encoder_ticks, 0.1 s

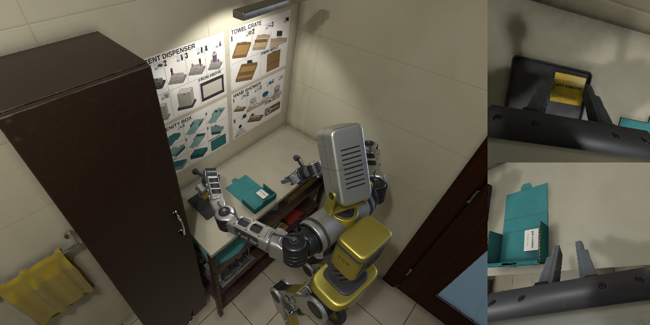R joints 79 55 -94 130 -140 63 -103, 450 -130 900, 61 24 -75, 22 -97 -13, 24. L joints 79 22 -84 45 -110 66 -147, 673 233 846, 35 4 -93, 12 -99 0, 49. Torso joints 373. Base. Camera -257 662 2032, 58 -43 -69, -60 -80 0
2947,2669,981,3526,454,2769,879,24,2945,2299,1094,2557,801,2800,370,49,373,0,0,2048

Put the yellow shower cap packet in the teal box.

2947,2669,981,3527,453,2769,880,24,2958,2307,1095,2577,802,2816,379,46,373,0,0,2048
